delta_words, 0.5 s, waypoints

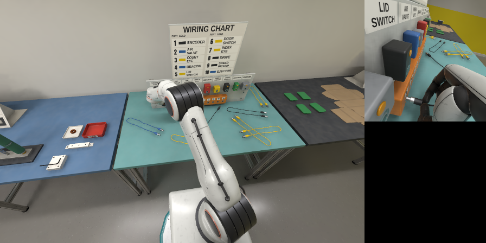R -22 709 734, 1 93 38, 100 0 -3, 0, tips 24 53 156, 27 74 156, 10 64 89, -15 61 79, -31 59 72. Base. Head -8 49. Camera 1594, 0 75 66, 100 0 0

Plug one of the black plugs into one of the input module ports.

R away 2 open 1t502507496i501495497m500500500r500500500l501499500 B500501500 E501500
